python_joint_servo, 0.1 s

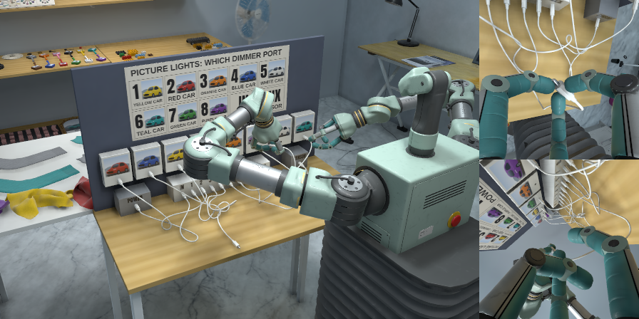R joints 105 53 -106 128 -125 26 95, 496 -58 215, 45 77 -45, -88 30 -38, 31, tips 0 29 102, 18 10 146, -18 11 147. L joints 102 46 -83 115 -109 83 -6, 503 110 220, 31 -42 -85, 50 -69 52, 12, tips 0 16 132, 12 -7 132, -11 -7 132. Torso joints 283. Base. Camera -650 927 924, 76 -46 -47, -51 -86 0
right.servo_j([1.835, 0.934, -1.852, 2.232, -2.180, 0.453, 1.665])
right.gripper.move(0.031)
right.move_thumb(0.000, 0.029, 0.102)
right.move_index(0.018, 0.010, 0.146)
right.move_middle(-0.018, 0.011, 0.147)
left.servo_j([1.772, 0.802, -1.448, 2.010, -1.909, 1.447, -0.105])
left.gripper.move(0.012)
left.move_thumb(0.000, 0.016, 0.132)
left.move_index(0.012, -0.007, 0.132)
left.move_middle(-0.011, -0.007, 0.132)
torso.move(0.283)
base.move(0.000, 0.000, 0.000)

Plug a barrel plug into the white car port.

right.servo_j([1.835, 0.934, -1.851, 2.233, -2.182, 0.453, 1.665])
right.move_middle(-0.018, 0.010, 0.147)
left.servo_j([1.680, 0.751, -1.416, 1.961, -1.887, 1.320, -0.197])
left.gripper.move(0.008)
left.move_thumb(0.000, 0.014, 0.130)
left.move_index(0.010, -0.005, 0.130)
left.move_middle(-0.010, -0.006, 0.131)
